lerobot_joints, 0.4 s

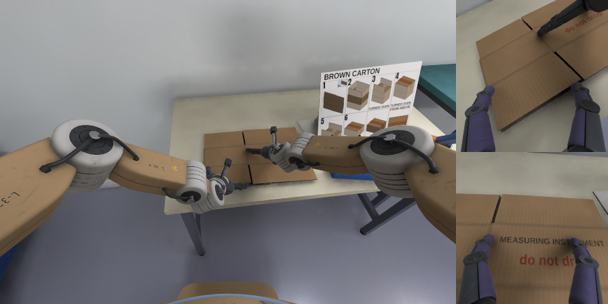R joints 72 4 -127 48 -16 -27 -137, 624 -155 26, 73 5 -68, 8 -100 2, 126, tips 0 -74 146, 0 74 147. L joints 74 -6 -130 73 -25 -47 -134, 491 3 28, 70 -20 -69, -38 -91 -12, 126, tips 0 76 146, 0 -74 147. Torso joints 552. Base. Head 0 50. Camera 96 -1 637, 64 0 -77, 0 -100 0
{"right_j1.pos": 71.5, "right_j2.pos": 4.4, "right_j3.pos": -127.1, "right_j4.pos": 48.0, "right_j5.pos": -16.4, "right_j6.pos": -26.5, "right_j7.pos": -137.2, "right_grip.pos": 100, "right_thumb_x.pos": 0.0, "right_thumb_y.pos": -73.6, "right_thumb_z.pos": 146.0, "right_index_x.pos": 0.0, "right_index_y.pos": 73.9, "right_index_z.pos": 146.6, "left_j1.pos": 74.2, "left_j2.pos": -6.2, "left_j3.pos": -130.1, "left_j4.pos": 73.0, "left_j5.pos": -24.6, "left_j6.pos": -47.0, "left_j7.pos": -134.4, "left_grip.pos": 100, "left_thumb_x.pos": 0.0, "left_thumb_y.pos": 75.7, "left_thumb_z.pos": 145.6, "left_index_x.pos": 0.0, "left_index_y.pos": -73.8, "left_index_z.pos": 146.5, "t1.pos": 552.3, "forward.pos": 0.0, "left.pos": 0.0, "turn_left.pos": 0.0, "pan.pos": -0.1, "tilt.pos": 49.9}

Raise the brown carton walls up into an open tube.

{"right_j1.pos": 71.5, "right_j2.pos": 4.2, "right_j3.pos": -127.2, "right_j4.pos": 48.0, "right_j5.pos": -16.7, "right_j6.pos": -26.5, "right_j7.pos": -137.4, "right_grip.pos": 100, "right_thumb_x.pos": 0.0, "right_thumb_y.pos": -76.2, "right_thumb_z.pos": 145.5, "right_index_x.pos": 0.0, "right_index_y.pos": 73.7, "right_index_z.pos": 146.7, "left_j1.pos": 68.9, "left_j2.pos": -9.5, "left_j3.pos": -146.2, "left_j4.pos": 71.4, "left_j5.pos": 1.4, "left_j6.pos": -64.2, "left_j7.pos": -141.0, "left_grip.pos": 100, "left_thumb_x.pos": 0.0, "left_thumb_y.pos": 72.5, "left_thumb_z.pos": 146.7, "left_index_x.pos": 0.0, "left_index_y.pos": -74.1, "left_index_z.pos": 146.1, "t1.pos": 551.7, "forward.pos": -0.1, "left.pos": 0.2, "turn_left.pos": 0.0, "pan.pos": -0.1, "tilt.pos": 49.9}
